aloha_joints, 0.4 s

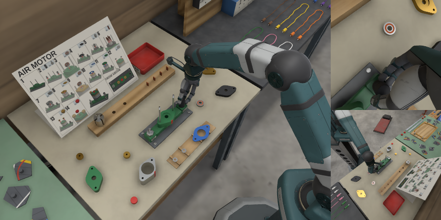R joints 54 43 84 53 75, 422 -444 62, 38 46 -80, -50 -62 -60, 28, tips 15 23 124, 22 64 125, 4 67 125. Torso joints 630. Base. Camera 514 238 964, -2 -58 -82, -100 3 0
[0.950, 0.744, 1.465, 0.925, 1.302, 0.29, 0.015, 0.023, 0.124, 0.022, 0.064, 0.125, 0.004, 0.067, 0.125, 0.630, 0.000, 0.000, 0.000]

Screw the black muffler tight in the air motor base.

[0.916, 0.667, 1.606, 0.866, 2.279, 0.14, 0.019, 0.051, 0.116, 0.021, 0.050, 0.121, 0.004, 0.061, 0.123, 0.630, 0.000, 0.000, 0.000]
